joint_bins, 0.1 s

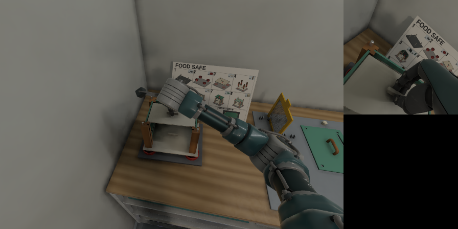R joints 51 26 -56 106 21 -98 68, 579 -50 224, 4 2 -100, 97 -25 3, 2, tips 15 38 124, 24 55 126, 6 56 125, -10 42 56, -22 42 51. Torso joints 847. Base. Head -5 49. Camera 132 -10 716, 66 -5 -75, -8 -100 0

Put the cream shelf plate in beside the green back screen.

128 128 128 128 128 128 128 0 128 128 128 128 128 128 128 128 128 128 128 128 128 128 128 128 128 128 128 128 128
